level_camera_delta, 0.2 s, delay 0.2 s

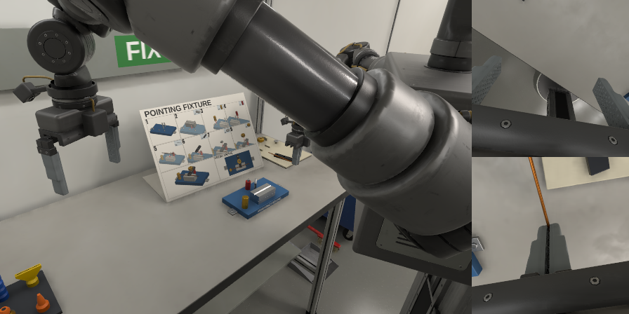R 247 522 1002, -1 100 1, 67 0 74, 2. L -246 272 461, 0 100 0, 38 0 93, 110. Base. Camera 575, 2 46 89, 100 -4 0

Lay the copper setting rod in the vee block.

R453456425499439499499 L499501500 B500500500
